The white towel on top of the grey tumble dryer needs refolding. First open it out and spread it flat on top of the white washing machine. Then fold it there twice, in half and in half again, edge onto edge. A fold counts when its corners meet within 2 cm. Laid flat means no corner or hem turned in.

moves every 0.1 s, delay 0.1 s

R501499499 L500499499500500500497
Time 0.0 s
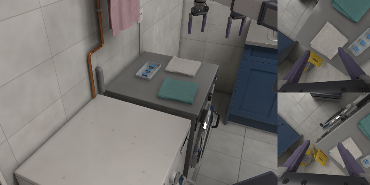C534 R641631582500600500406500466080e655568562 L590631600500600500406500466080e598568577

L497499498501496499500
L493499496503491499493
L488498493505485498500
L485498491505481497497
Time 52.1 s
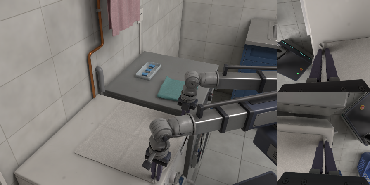C534 R557695467496600502590504456004e585632465 L519695390497600502410496544009e546632396

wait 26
R500499501500500501500 L501498501500500501500
R500498501503500506500 L500498501503500506500
R499496501506500511500 L499496501506500512500
R497493502507500516500 L498492502508500516500
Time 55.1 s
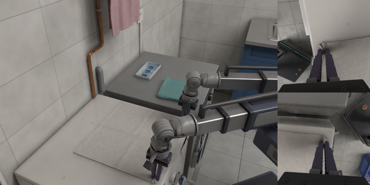C534 R557695467489599506589513456004e589632463 L519695390489599506411487544009e550632394

R494489504507500519500 L495488504509500519500
R492485506506500522500 L492484505510500520500
R489481507505500523500 L489481506510500520500
R483477510505500522500 L482477510510500520500
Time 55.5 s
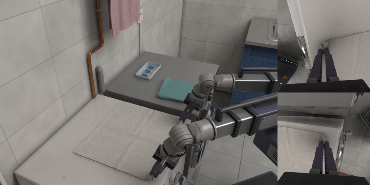C534 R553689469461591513581541459004e603632460 L515689392463591519418458540007e562632389

R475475514507500521500 L475474514509500520500
R466472518510500520500 L466472518509500519500
R460470521512501519500 L460471521509500519500
R456471523512502516500 L455471523508500517500
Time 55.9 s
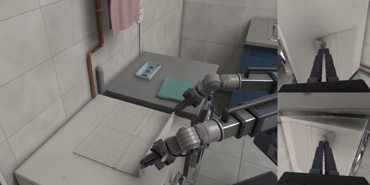C534 R543681474440577522569563464004e606632460 L505681397443577528431436534007e565632389

R454475524511503513500 L455474524507500514500
R453481525509502508500 L453481525505500510500
R453489526505501504500 L453489526
R454499526501501500500 L453499525500500500500
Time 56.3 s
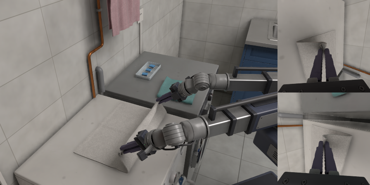C534 R521672485431564534557577472004e589632463 L483672408431564534443423528007e550632394

R457506524498500496500 L457505523498500496500
R466509518497500494500 L466509518497500494500
R477508513497500494500 L477508512497500494500
R489504506 L489504506
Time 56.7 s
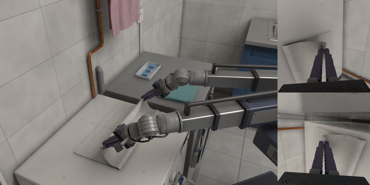C534 R506676492435569532562572469004e572632470 L468676415435570532438428530007e533632400

hold
L502498501
hold
hold
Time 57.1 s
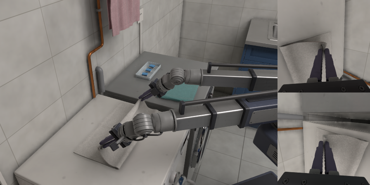C534 R505676493436570531563571469004e570632471 L467677415436570531437429531007e532632401

hold
R501501501 L500500500
R501507501e499508500 L501506500e499508500
R501515501e499516500 L501515500e499516500
R501522500e498522500 L501522501e498522501
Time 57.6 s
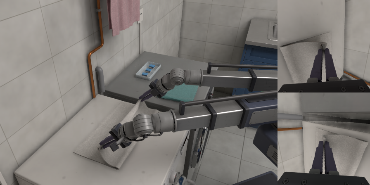C534 R505678493436570531563571469004e570633471 L467678415436570531437429531007e532633401

R501523500e499524500 L500523501e498524500
R500519501e499521500 L500519501e499521500
R501511501e499513500 L501510500e499513500
hold
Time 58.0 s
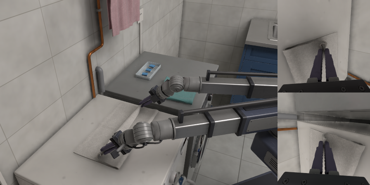C534 R505688493436570531563571469004e570644471 L467688415436570531437429531007e532644401

hold
hold
hold
R494498502 L494498502
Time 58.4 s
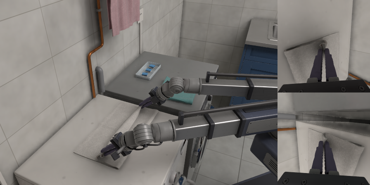C534 R505688493436570531563571469004e570644471 L467688415436570531437429531007e532644401

R488498504 L487498504
R482498506 L481498506
R480498507 L480497507
R479497507 L480497508500500501500
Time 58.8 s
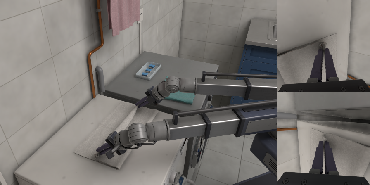C534 R500688494436570531563571469004e566644472 L461688417436570532437429531007e527644402

R480498508 L479497509
R480499509 L479499509500500500500
R481500510 L480500509499500499500
R484501509499500499500 L485501508499500499500
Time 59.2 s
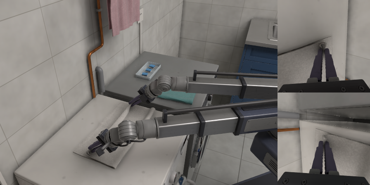C534 R490688498436570531563571469004e555644476 L451688421436570531437429531007e516644405

R490501507499500498500 L490501506499500499500
R495500503 L495499504
hold
L501498501500500500500
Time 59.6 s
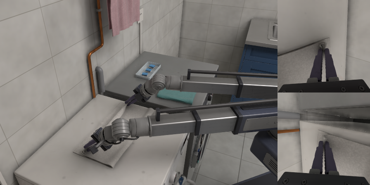C534 R487689499438572531564570468004e551644477 L448689422437571531436430532007e513644407

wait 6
R500498501 L500498501
R498498502 L499498501
R498498502 L498498501
R498498502500500500518 L498498501500500500515
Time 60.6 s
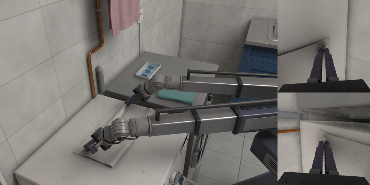C534 R486689499437572531564570468004e551644477 L448689422437572531436430532007e513644407

hold
hold
hold
hold
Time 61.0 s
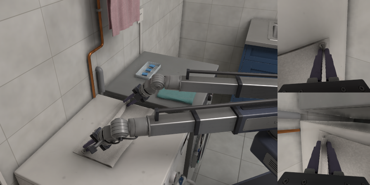C534 R486689500437572531564570468022e550644478 L447689423437572531436430532016e512644407

hold
R499498501 L500498501
R495498503 L495497504
R489498506 L490497507
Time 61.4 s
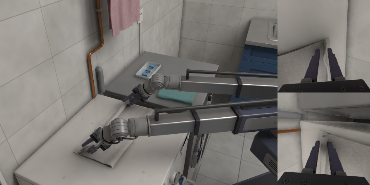C534 R485689500437572531564570468022e549644478 L447689423437572531436430532022e511644407

R484497509500500501500 L484497509
R482497510499499501500 L482497509500500501500
R484497510491496504500 L481495510
R487494510486494508500 L482493510501500502500
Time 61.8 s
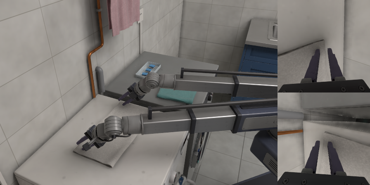C534 R478689503436571529564570468022e544644481 L440689426437571531436430532022e506644409

R488486510496497510500 L486486508503500507500
R488480506510503509500 L491479505505500511500
R491479501515505507500 L496479502505500510500
R496481501513505505500 L498482501504500508500
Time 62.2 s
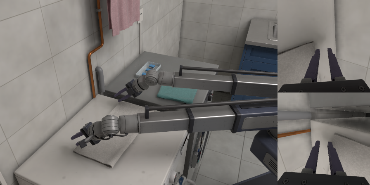C534 R473684506428563528556577469022e544644486 L435684429430563534444422528022e504644410

R500488501 L500488501
R501494501503501501500 L501493501501500502500
hold
hold
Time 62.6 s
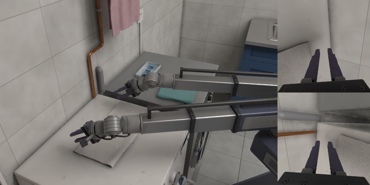C534 R473680506427558536553581475022e543643481 L435680429427558536448419526022e506643410

hold
R501496500 L501496500
R501490501e499493500 L501490500e499493500
R501482501e499484500 L501482500e499484500
R501473501e499478499 L501473501e499478500
